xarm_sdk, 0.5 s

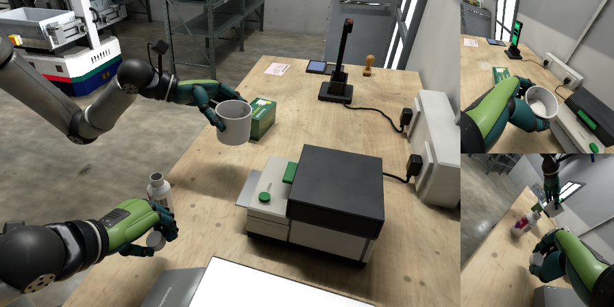R 551 79 53, 23 32 -92, 8 93 35, 22, tips 14 28 124, 20 65 125, 4 66 125, -12 60 121, -27 62 109. L 596 361 153, 81 -26 -53, -33 -94 -3, 70, tips 15 -8 126, 21 -93 126, 4 -93 126, -13 -91 121, -27 -93 108. Camera 804 -209 502, -28 75 -59, 94 34 -1
right.set_servo_cartesian([551.0, 78.7, 52.6, 159.3, 10.9, 171.2])
right.set_gripper_position(194)
right.move_thumb(14.0, 28.4, 124.0)
right.move_index(20.2, 64.9, 125.3)
right.move_middle(3.8, 65.7, 125.2)
right.move_ring(-12.5, 59.7, 121.1)
right.move_little(-27.1, 61.9, 109.2)
left.set_servo_cartesian([595.7, 361.2, 153.4, -176.5, -58.1, -22.0])
left.set_gripper_position(616)
left.move_thumb(14.6, -8.1, 125.6)
left.move_index(21.2, -92.7, 125.9)
left.move_middle(3.9, -92.7, 125.5)
left.move_ring(-12.6, -91.4, 121.4)
left.move_little(-27.1, -92.6, 108.0)

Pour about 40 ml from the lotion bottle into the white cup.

right.set_servo_cartesian([550.9, 78.9, 52.7, 159.3, 11.0, 171.2])
right.set_gripper_position(57)
right.move_thumb(18.3, 56.6, 113.3)
right.move_index(20.4, 43.3, 116.5)
right.move_middle(4.3, 58.5, 122.4)
right.move_little(-27.0, 62.4, 109.3)
left.set_servo_cartesian([521.3, 297.0, 151.6, -178.3, -55.4, -44.1])
left.set_gripper_position(484)
left.move_thumb(17.1, -49.0, 117.6)
left.move_index(20.4, -65.2, 124.3)
left.move_middle(4.1, -83.4, 124.8)
left.move_ring(-12.3, -86.6, 121.6)
left.move_little(-27.1, -93.3, 107.7)
